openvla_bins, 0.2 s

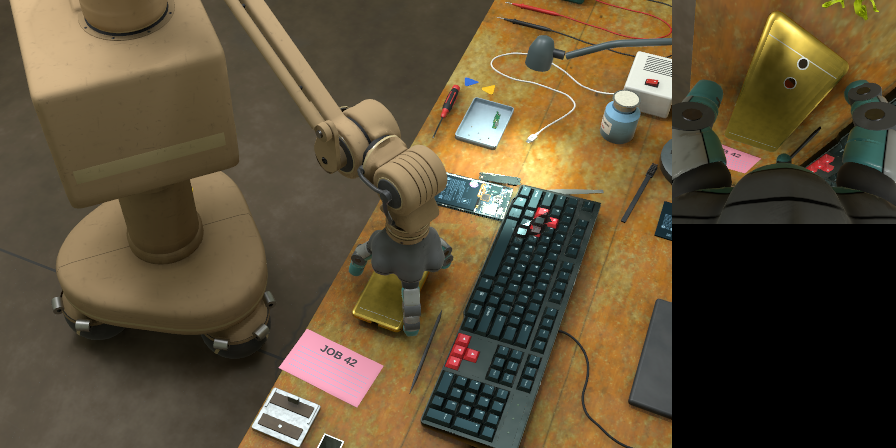R 100 86 1305, 2 65 76, 91 31 -29, 129, tips 0 -75 120, 65 37 120, -65 37 120. Camera 1080, -2 -66 -75

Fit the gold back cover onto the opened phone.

129 130 131 128 128 128 250 128 128 128 128 128 128 128 128 128
